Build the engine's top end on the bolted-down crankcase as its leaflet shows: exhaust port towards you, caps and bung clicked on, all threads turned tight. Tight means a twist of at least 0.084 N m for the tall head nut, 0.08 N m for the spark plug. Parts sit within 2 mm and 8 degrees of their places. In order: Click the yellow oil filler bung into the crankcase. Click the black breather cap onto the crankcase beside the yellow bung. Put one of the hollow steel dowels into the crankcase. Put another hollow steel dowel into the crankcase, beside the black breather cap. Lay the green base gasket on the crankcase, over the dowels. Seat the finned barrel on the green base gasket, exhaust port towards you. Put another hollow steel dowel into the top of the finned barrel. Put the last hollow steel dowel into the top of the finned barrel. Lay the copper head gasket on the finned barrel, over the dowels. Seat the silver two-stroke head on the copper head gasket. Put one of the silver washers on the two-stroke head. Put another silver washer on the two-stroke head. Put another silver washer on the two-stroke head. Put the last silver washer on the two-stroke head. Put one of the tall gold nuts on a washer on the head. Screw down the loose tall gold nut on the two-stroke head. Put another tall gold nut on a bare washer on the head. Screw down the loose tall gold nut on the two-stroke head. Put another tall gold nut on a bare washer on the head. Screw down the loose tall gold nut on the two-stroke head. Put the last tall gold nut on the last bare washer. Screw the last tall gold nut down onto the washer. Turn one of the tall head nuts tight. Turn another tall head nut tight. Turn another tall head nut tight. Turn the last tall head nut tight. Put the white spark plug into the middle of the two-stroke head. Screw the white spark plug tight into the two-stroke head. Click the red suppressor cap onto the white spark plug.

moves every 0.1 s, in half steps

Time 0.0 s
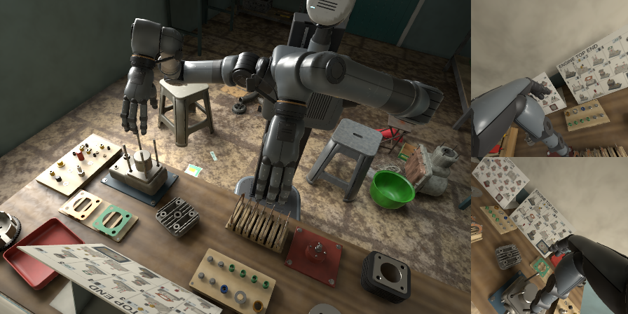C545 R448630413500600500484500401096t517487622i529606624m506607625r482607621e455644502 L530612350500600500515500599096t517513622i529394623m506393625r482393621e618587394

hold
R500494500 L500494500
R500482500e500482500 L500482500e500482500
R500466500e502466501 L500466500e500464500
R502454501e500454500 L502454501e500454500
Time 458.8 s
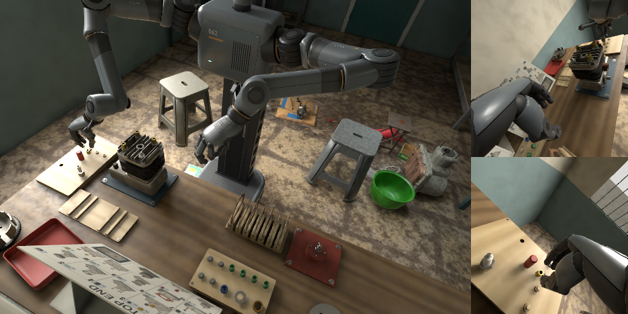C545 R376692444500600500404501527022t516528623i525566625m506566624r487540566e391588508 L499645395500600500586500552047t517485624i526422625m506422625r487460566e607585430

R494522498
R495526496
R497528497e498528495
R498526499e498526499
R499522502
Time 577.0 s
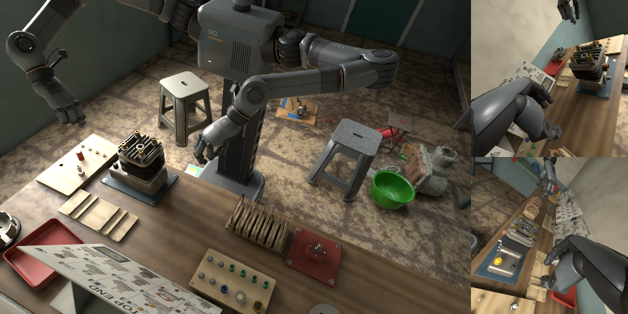C545 R391642417500600498578499437010t517528624i525565625m506544575r487540567e394573511 L498645395500600500586500552047t517485624i526422625m506422625r487460566e607585429

hold
hold
hold
hold
R501500496
R506498491496500499500
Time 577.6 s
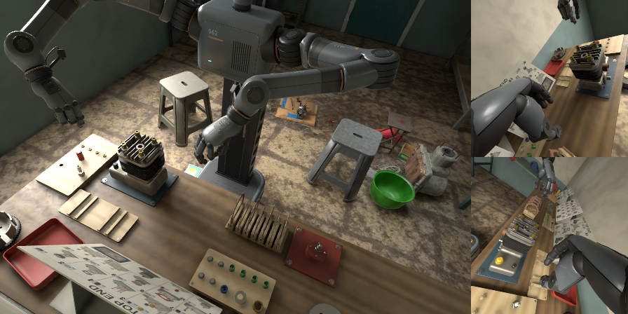C545 R390642417500600499577500436010t517528624i525565625m506544575r487540567e394573510 L498645395500600500586500552047t517485624i526422625m506422625r487460566e607585429

R510498485493502495500
R513498477490504492500
R516496470487506490500e500506496
R519494462483508489500e500504494
R520494454480510486500e499510491
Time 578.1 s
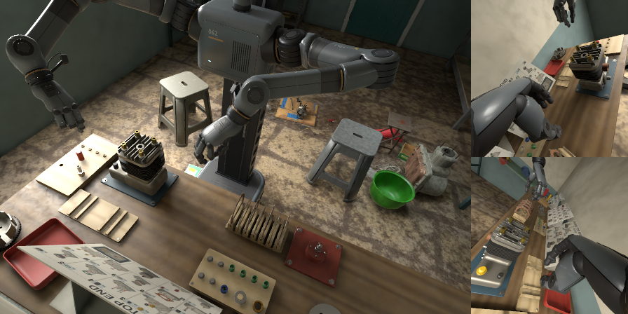C545 R394641409507599488574487434010t517528624i525565625m506544575r487540567e394575509 L498645395500600500586500552047t517485624i526422625m506422625r487460566e607585429

R520494450479514483500e499512493
R516494448479520483500e497514492
R511494446479524483500e497514497
R504500446480528481500e496518494
R499508448482532480500e497518492
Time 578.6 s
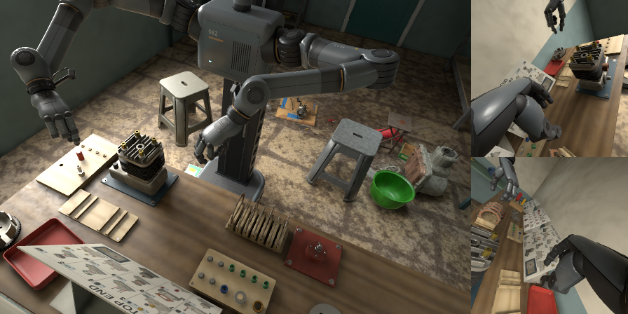C545 R398639394518593467556463426010t517528624i525565625m506544575r487540567e394579507 L498645395500600500586500552047t517485624i526422625m506422625r487460566e607585429

R491518451488536480500e497522492
R485532457495540481500e497524492
R478548468501544481500e496526494
R477564482508544480500e496526494
R474572496516546476500e494528498
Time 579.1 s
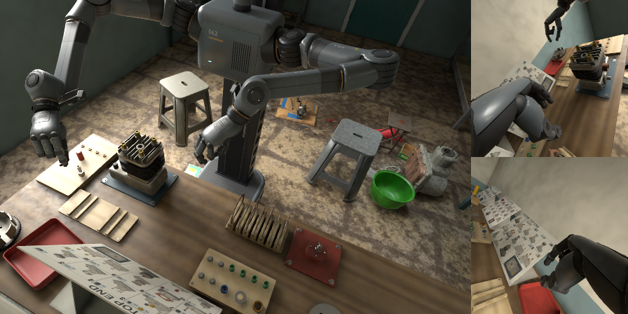C545 R394648384521588457521453414010t517528624i525565625m506544575r487540567e393585504 L498645395500600500586500552047t517485624i526422625m506422625r487460566e607585429

R465560507523552470500e493520506
R453540520526558461500e493506517
R451524530527558453500e494498521
R458522539529554454500e494496521
R463524545531540471500e494496521
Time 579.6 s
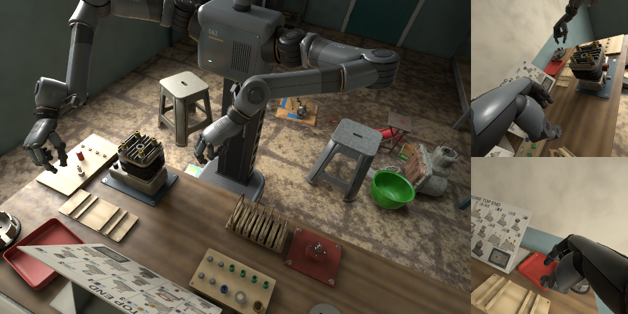C545 R383660388533587464463476410010t517528624i525565625m506544575r487540567e392586507 L498645395500600500586500552047t517485624i526422625m506422625r487460566e607585429

R472524549530510499500e495496517
R472516543523484522500e498494510
R474510537518472531500e499492502
R482506534517466528500e501492503
R489502534517462526500e501492503
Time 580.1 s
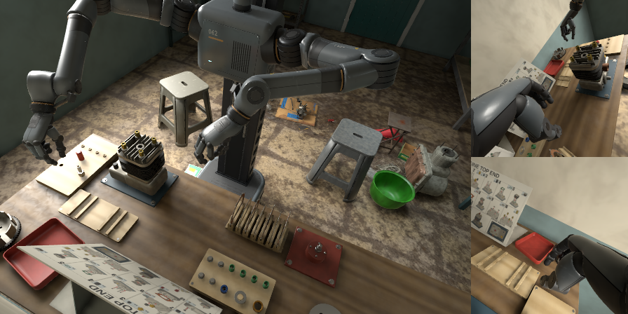C545 R376666401525595484466493406010t517528624i525565625m506544575r487540567e391584510 L498645395500600500586500552047t517485624i526422625m506422625r487460566e607585429

R496500533515462521500e500494504
R500498532512460518500e500494504
R505498532509460514500e500496506
R506494528508458512500e500496504
R509492525504458510500e500496500
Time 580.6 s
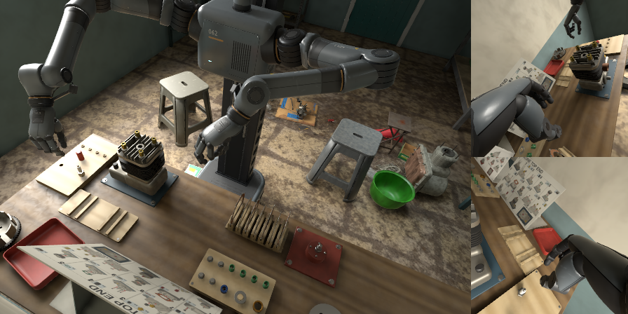C545 R375665411509600503506502400010t517528624i525565625m506544575r487540567e391583512 L498645395500600500586500552047t517485624i526422625m506422625r487460566e607585429

R513490520501460507500e501494503
R514490519502462505500e501498503
R513488516500466504500e501496503
R512488513497468503500e501496503
R511486511495470502500e501494503
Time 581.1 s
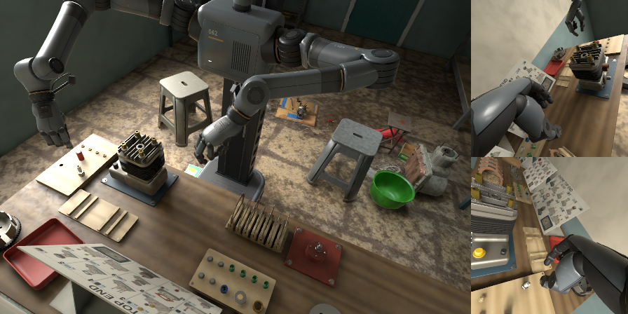C545 R378663415502600505537504407010t517528624i525565625m506544575r487540567e391582513 L498645395500600500586500552047t517485624i526422625m506422625r487460566e607585429

R512490509496476500500e499500502
R510492508497480501500
R509494506497482501500
R507492503496486499500e501498498
R503496503498492499500
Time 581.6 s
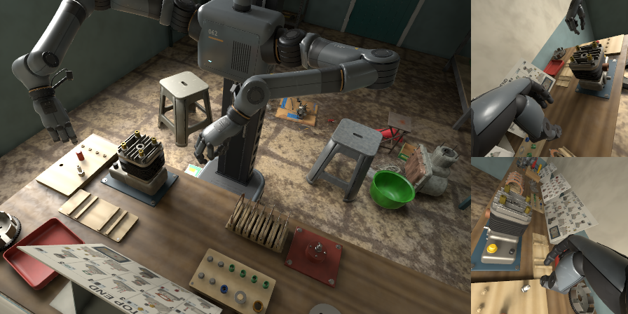C545 R381660417500600500556500417010t517528624i525565625m506544575r487540567e391582513 L498645395500600500586500552047t517485624i526422625m506422625r487460566e607585429

R502498501
hold
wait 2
Ri500501501
Rt500493501i501509502m500500508
Rt500479502i502522502m500508528
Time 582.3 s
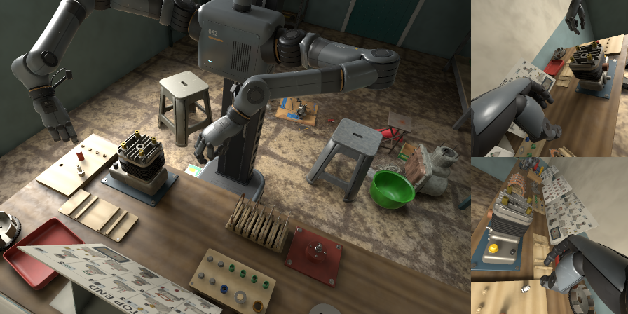C545 R381660417500600500557500418012t517527624i525567626m506543576r487540567e391581513 L498645395500600500586500552047t517485624i526422625m506422625r487460566e607585429

Rt500467500i503534499m500534545
Rt500467497i503529497m500558540
Rt500478496i502520496m500554522
Rm500531504
Rm500513499
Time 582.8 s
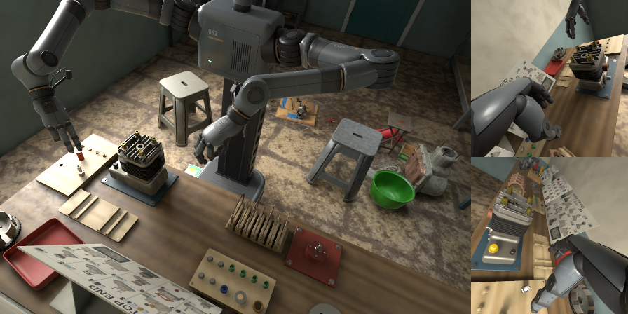C545 R381660417500600500557500418096t517489622i529605624m506602625r487540567e391581513 L498645395500600500586500552047t517485624i526422625m506422625r487460566e607585429

hold
R500504500t500504501i500496501m500495500
R498516499t500510501i499490501m500488500
R494536498t500510501i499489501m500488500
R489562496498500499500t500512500i499488500m500488500
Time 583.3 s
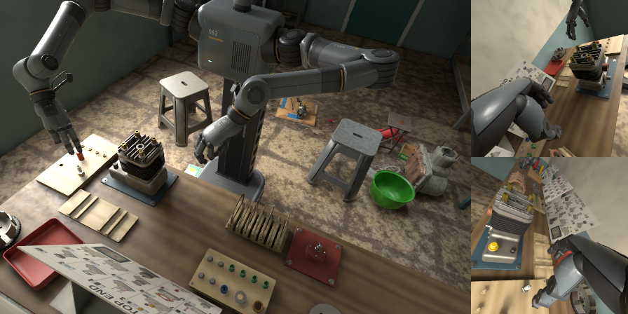C545 R380664417500600500557500418083t517496623i528597625m506596624r487540567e391583512 L498645395500600500586500552047t517485624i526422625m506422625r487460566e607585429

R485582494t500513500i499488500m500488500e500540472
R485590494498502499500t500513500i499488500m500488500e501546470
R488580493t500514500i499488500m500488500e500554478
R491556496t500513500i499488500m500488500e501544492
R494530500t500511500i499488500m500488500e501524496
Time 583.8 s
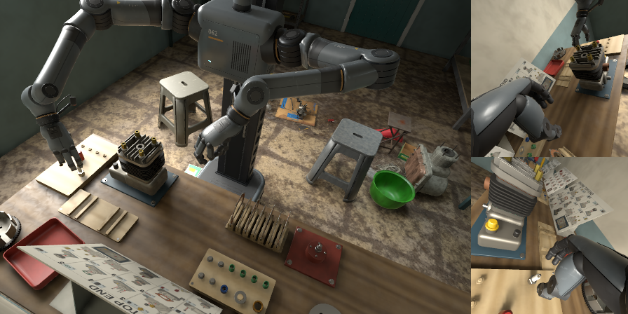C545 R377685415501600500556499417046t517515623i526579625m506577625r487540567e391596506 L498645395500600500586500552047t517485624i526422625m506422625r487460566e607585429

R497512501t500509500i499488500m500489500e502508501
R501502498497500501500t500509500i499495500m500495500
R500500500t500502500i500495500m500496500
Rt500503500
hold
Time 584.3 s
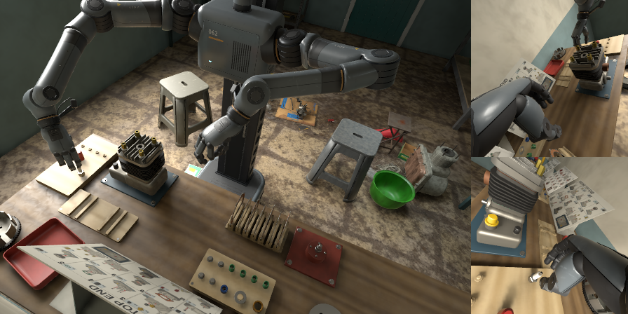C545 R376686415500600498556499417026t517525623i525567625m506567625r487540567e391597506 L498645395500600500586500552047t517485624i526422625m506422625r487460566e607585429

R502504501t501500500
R505514504502500501500t500504499i500497499m500498499
R505524504t501515496i499492498m500493497r500501498
R503530503t499500500i500500499m500499500r500501500
R502530501t500498501i500503501m500502501
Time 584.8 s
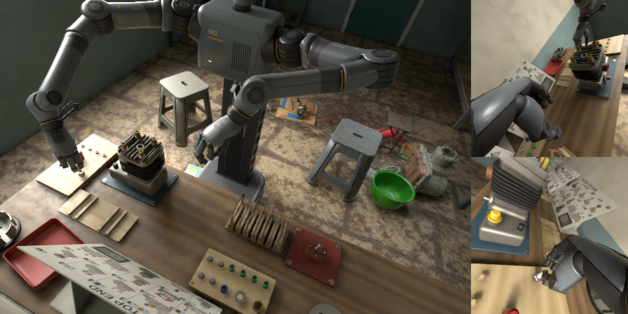C545 R377691416500600499556500417011t517534621i525561623m506562623r487541566e391600505 L498645395500600500586500552047t517485624i526422625m506422625r487460566e607585429

R501528503500502500500r500500501
R502520501
hold
R500502500
hold
hold
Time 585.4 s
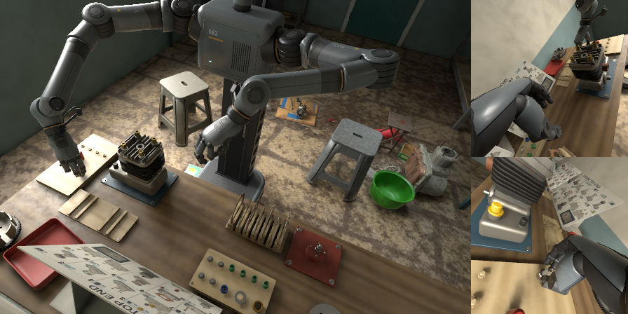C545 R377695416499600499556500417022t517528623i525566625m506566624r487541567e391602504 L498645395500600500586500552047t517485624i526422625m506422625r487460566e607585429

Rt500505500i499495500m500496500
Ri499494500m500495500
R499498502t500505500i499494500m500495500
Rt500504500i499494500m500495500
Rt500504500i499494500m500495500
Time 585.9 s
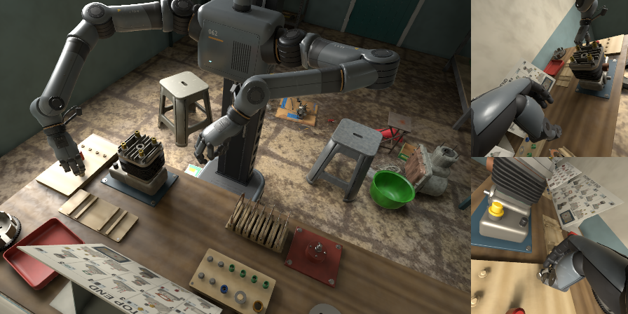C545 R377695417499600499556500417010t517533623i525560625m506560625r487541567e391602504 L498645395500600500586500552047t517485624i526422625m506422625r487460566e607585429

R500500500t500504500i499493499m500495500
Rt500499500m500495500
Ri500498499m500495500
Rt500503499i500498499m500499499
Rt501511497i500496498m500499498r500500499
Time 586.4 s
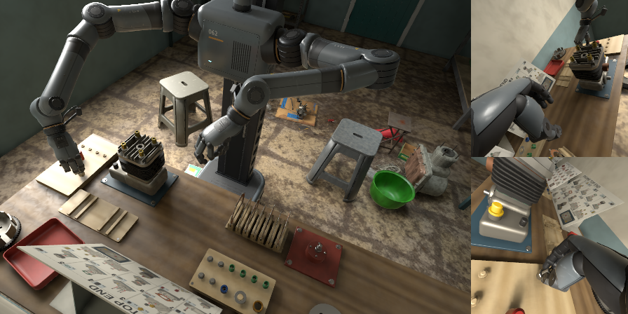C545 R377695417499600499556500417005t517533624i524555625m506554625r487541567e391602504 L498645395500600500586500552047t517485624i526422625m506422625r487460566e607585429

Rt501515496i499494498m500498498r500500497
Rm500496498
Rt502511497i499493498r500500497
Rm500495498r500500497
hold
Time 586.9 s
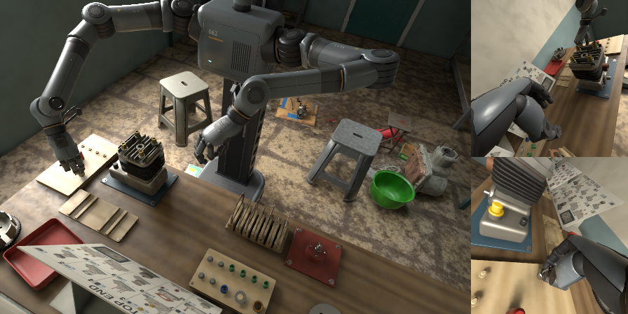C545 R377695417499600499556500417003t517536623i524555625m506555624r487541562e391602504 L498645395500600500586500552047t517485624i526422625m506422625r487460566e607585429

Rr500500497
hold
Rr500500497
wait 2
R500486500r500501498
R500470500e498476506 Le500500500
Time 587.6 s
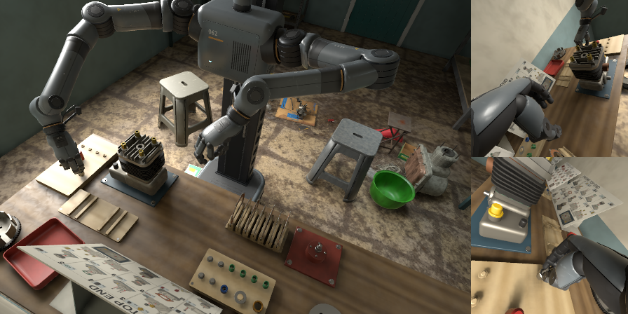C545 R377693416499600499556500417003t517536623i524555625m506555624r487541557e391602505 L498645395500600500586500552047t517485624i526422625m506422625r487460566e607585429

R502454501500498500500e499466508
R504444501500494500500r500502499
R506434502502482501500
R510420502502468501500
R517400500500454500500t502511496i499492497e505470493
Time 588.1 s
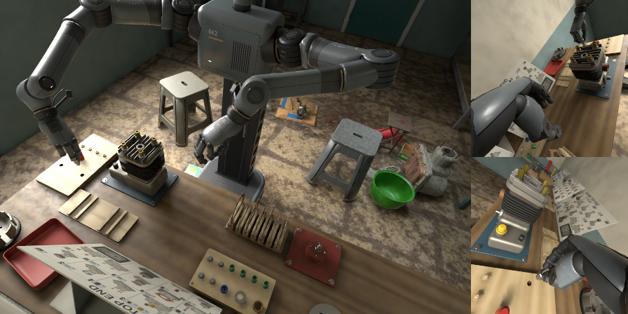C545 R379675417499600500569500428003t517536623i524555625m506555624r486543556e391594507 L498645395500600500586500552047t517485624i526422625m506422625r487460566e607585429

R522384500500442500500t502513496m500495498e509470482
R523374501502438501500t502515495i499491497m500494497e514466469
R525376501502436501500
R532388500502432501500i499490496
R543406500502430501500
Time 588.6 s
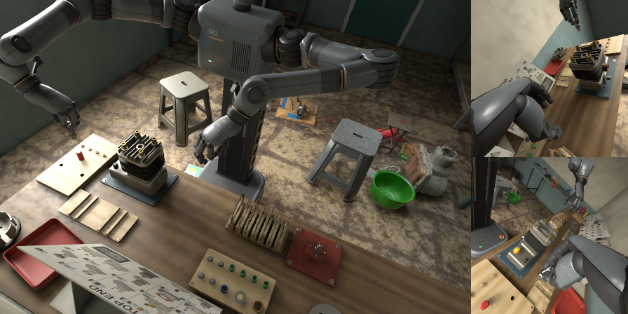C545 R387644417498600499598501480002t516536623i524555625m506555624r486543556e394586500 L498645395500600500586500552047t517485624i526422625m506422625r487460566e607585429

R554434500502430501500e528482451
R563458499504430501500e531486450
R574478497504428500500e532494452
R584492499503424499500e530494456
R589498499502422501500
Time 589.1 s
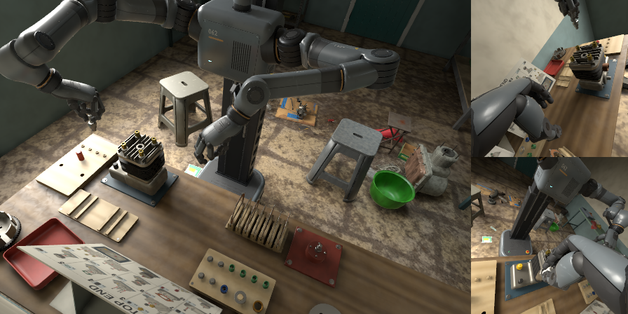C545 R406636416499600499588502547002t516536623i524555625m506555624r486543556e402582488 L498645395500600500586500552047t517485624i526422625m506422625r487460566e607585429

R589500499502424501500
R582504498502428501500
R575508500502432501500
R571516500502432501500e533498466
R566524501502434501500e537488465
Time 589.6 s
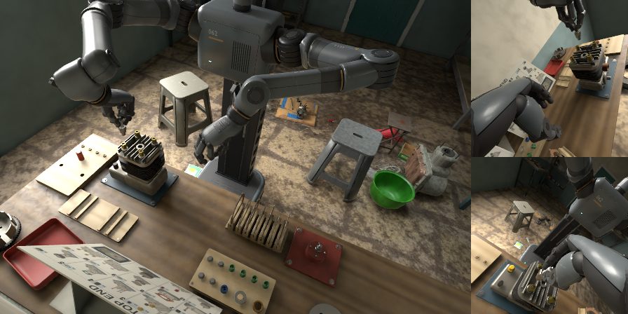C545 R426638416498600499545502589002t516536623i524555625m506555624r486543556e410583478 L498645395500600500586500552047t517485624i526422625m506422625r487460566e607585429

R556532499503442499500e537484472
R541534499503452499500e533486477
R522532500500472500500e519494486
R508526501500490500500
R499516502
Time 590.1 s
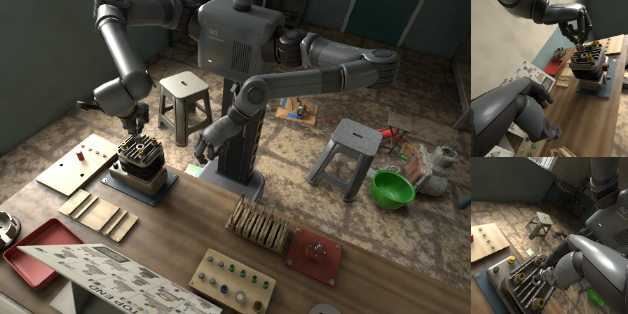C545 R436647415499600500510501599002t516536623i524555625m506555624r486543556e416581472 L499645395500600500586500552047t517485624i526422625m506422625r487460566e607585429

Rt503510497i499493498m500496498
hold
hold
R505502498t502510497
R508508497
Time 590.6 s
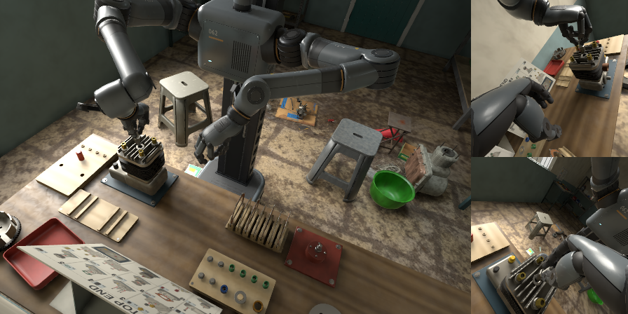C545 R436647415499600499510501599002t517536623i524555625m506555624r486543556e416581472 L498645395500600500586500552047t517485624i526422625m506422625r487460566e607585429

R506512496
R503512497
R503512499
R500512500
Rt500510497i499493497m500495498
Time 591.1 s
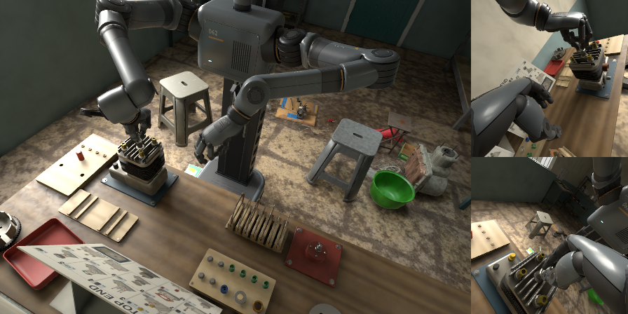C545 R437651415499600500510501599000t518537623i524554625m506554624r486543556e417583471 L498645395500600500586500552047t517485624i526422625m506422625r487460566e607585429

R500502500
Rt500510497
hold
R500500500498506499500t501512496
R499500502496546499500t501514495i499491496m500494497e483496515
R499500504494588498500m500493497
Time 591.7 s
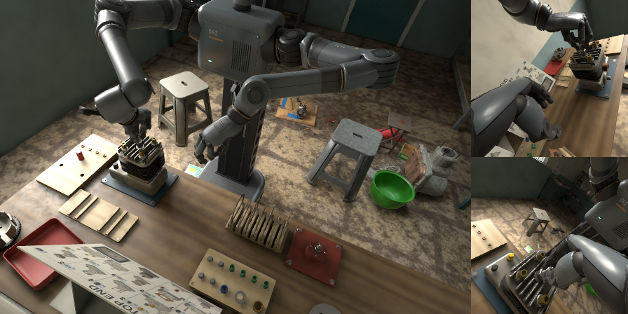C545 R437651415499600498525502597001t517536623i524554625m506555624r486543556e416583472 L499645395500600500586500552047t517485624i526422625m506422625r487460566e607585429

R501500503494606500500e454488544
R501500503495608502500t502516494i499490496m500492496
R504498501496610505500t502518493m500491495e451476562
R504498500496610505500t502520493i499489496m500490495e455468570 L502500501
R504498500497610503500e463462571
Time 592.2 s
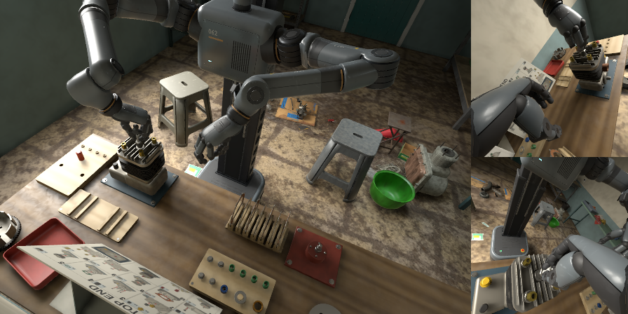C545 R437651415494600497595507529001t517537623i524554625m506555624r486543556e403578488 L498645395500600500586500552047t517485624i526422625m506422625r487460566e607585429

R504498500499610504500t502520492
R503500497500608504500e488450562
R504500495502608505500
R504500495502600505500e519432533
R501500496503592503500e541420516
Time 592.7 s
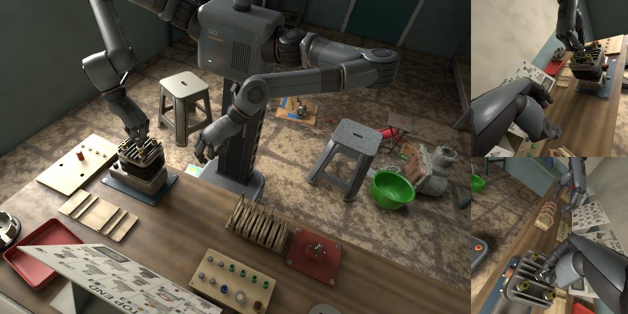C545 R437651415491599506575511435001t516536624i524553625m506554624r486543556e401563503 L499645396500600500586500552047t517485624i526422625m506422625r487460566e607585430

R501500496502576501500
R501500496502558501500
R503500499504544501500e571436479
R501500498504540501500
R501500498504540501500e564456480
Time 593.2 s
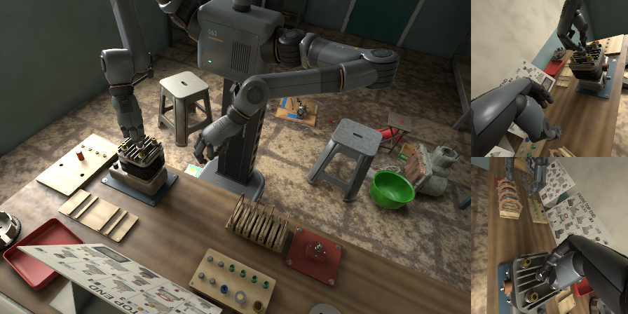C545 R438650414497599511531512406001t516536624i524553625m506554624r486543556e419544500 L498645395500600500586500552047t517485624i526422625m506422625r487460566e607585430

R501500498504542501500e517488496
R501500498504552501500t503520493i499492497m500491496e490504503
R501500498504560501500t503522492i499491496m500490495e478516502
R501500498504564500500e470524499
R501500496505578498500e464536492
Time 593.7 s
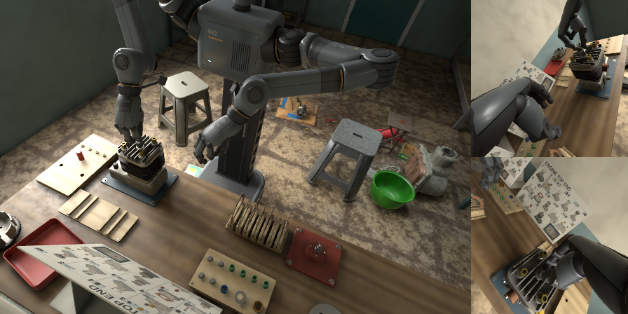C545 R438651414504599515481516403002t516536624i524553625m506555624r486543556e418545500 L498645396500600500586500552047t517485624i526422625m506422625r487460566e607585430

R501500496505596498500e464548481
R499500497504608495500e480542470
R499500497505610493500
R501500498505610493500
R500500500502610494500
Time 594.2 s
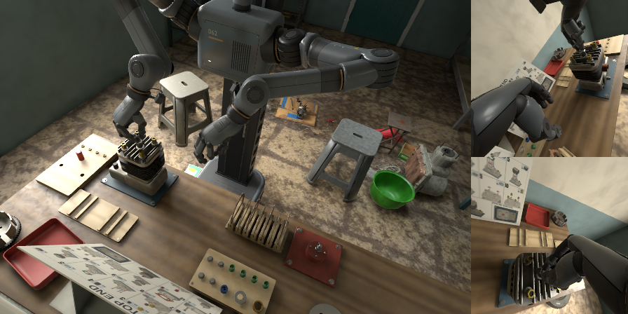C545 R437651414521598507410522462002t517535624i524553624m506555624r486543556e416552492 L498645396500600500586500552047t517485624i526422625m506422625r487460566e607585429

R502500501500610494500e533502459
R502500501501610492500
R502500501499610491500e525508469
R503500503497610492500e529502475
R504500501498578495500
